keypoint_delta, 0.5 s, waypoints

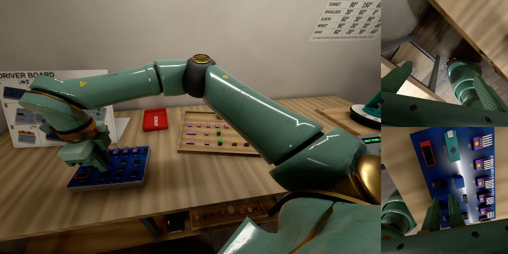R -254 327 219, 1 100 -1, -9 1 100, 15. L -490 177 -37, 0 100 0, 79 0 61, 110. Base. Head -38 40. Camera 413, 0 64 77, 100 0 0

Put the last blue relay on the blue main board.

R483516489497501516499500487 L500500500 B500500500
